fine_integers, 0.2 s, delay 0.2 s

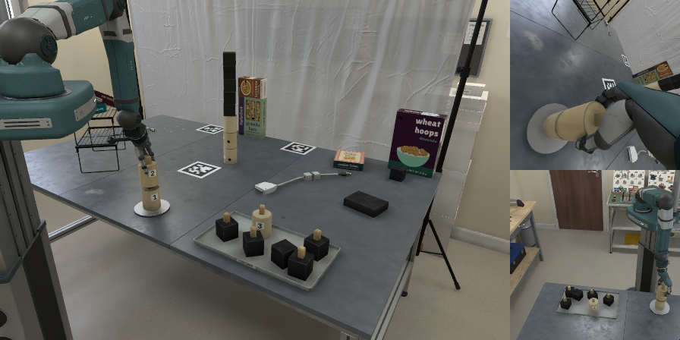R 233 435 183, 17 -11 -98, 12 99 -9, 64, tips 15 6 124, 21 85 125, 4 85 126. Base. Camera 394 -917 730, 17 90 -39, 98 -18 1
23270,43469,18258,1596,29571,-1551,6437,1456,556,12441,2091,8535,12542,427,8451,12558,0,0,0

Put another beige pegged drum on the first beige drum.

23277,43455,17257,1594,29591,-1530,4918,1532,1573,12447,2003,7813,12526,475,8107,12525,6,0,2
